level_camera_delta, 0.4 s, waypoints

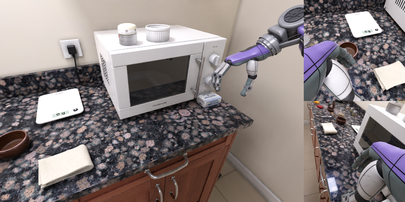R 240 240 416, -15 96 -23, -96 -9 25, 59, tips 15 9 124, 21 84 125, 4 84 126, -13 84 122. L -382 256 183, 55 84 2, 43 -26 -86, 80, tips 15 1 124, 21 -94 125, 4 -94 125, -12 -95 122. Camera 412, 0 56 83, 100 0 0

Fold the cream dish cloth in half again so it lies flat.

done
